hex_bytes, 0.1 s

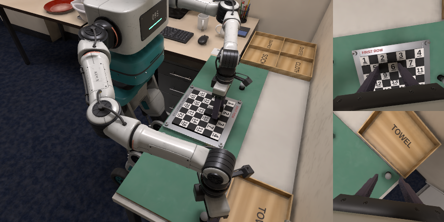R 112 714 272, 0 100 0, 14 0 -99, 76. L 216 732 710, 0 100 0, -46 0 -89, 67. Base. Camera 788, 0 72 69, 100 1 0

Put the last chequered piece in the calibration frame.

8008008008008008006867FF7FE816800800800853800800800
